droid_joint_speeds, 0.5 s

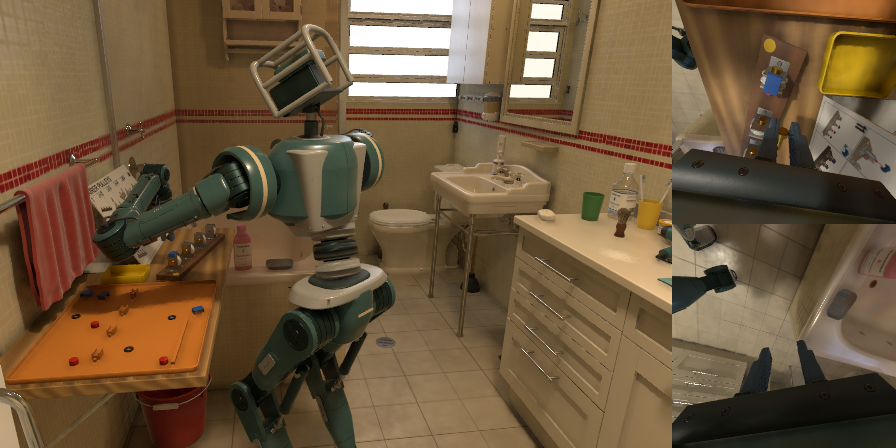R joints 96 54 -96 117 -92 98 -23, 400 -255 143, -2 -20 -98, 100 -9 0, 36. L joints 50 49 -44 113 70 -99 2, 445 216 111, 13 -15 -98, 74 67 0, 15. Torso joints 357. Base. Camera -860 873 590, 64 -70 -30, -74 -68 2

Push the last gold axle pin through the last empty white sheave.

[0.00, 0.00, 0.00, 0.00, 0.00, 0.00, 0.00, 0.68, 0.36, -0.70, -0.25, -0.74, -0.22, -0.01, -0.15, 0.92, 0.000, 0.000, 0.000, 0.000]
